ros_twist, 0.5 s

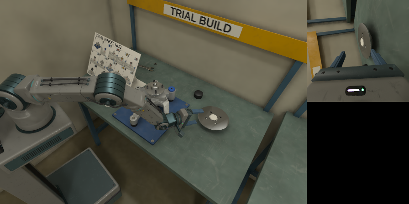R 695 -432 91, 89 -37 -26, -23 11 -97, 80. Base. Camera 94 -734 882, 46 50 -73, 74 -67 1

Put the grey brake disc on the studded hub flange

twist: {linear: {x: 0.063, y: -0.029, z: -0.046}, angular: {x: 0.00, y: 0.00, z: -0.02}}
gripper: {position: 0.080}
cmd_vel: {linear: {x: 0.000, y: 0.000}, angular: {z: 0.000}}
